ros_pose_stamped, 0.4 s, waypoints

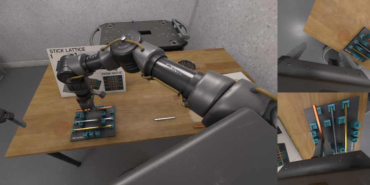R 544 35 70, -1 0 -100, -95 30 1, 8. L 521 360 175, 0 0 -100, 0 -100 0, 110. Base. Head -26 52. Camera 118 -33 664, 55 -27 -79, -44 -90 0
right_pose: {position: {x: 0.5442, y: 0.0348, z: 0.0703}, orientation: {x: 0.590, y: -0.807, z: -0.002, w: 0.003}}
right_gripper: {position: 0.0081}
left_pose: {position: {x: 0.5206, y: 0.3602, z: 0.1749}, orientation: {x: -1.000, y: 0.000, z: 0.000, w: 0.000}}
left_gripper: {position: 0.1100}
base: {forward: 0.0000, left: 0.0000, turn_left: 0.000}
head: {pan: -0.454, tilt: 0.908}

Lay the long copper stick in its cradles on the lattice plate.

right_pose: {position: {x: 0.5465, y: 0.0402, z: 0.0409}, orientation: {x: 0.579, y: -0.816, z: -0.001, w: 0.000}}
right_gripper: {position: 0.0001}
left_pose: {position: {x: 0.5205, y: 0.3606, z: 0.1749}, orientation: {x: -1.000, y: 0.000, z: 0.000, w: 0.000}}
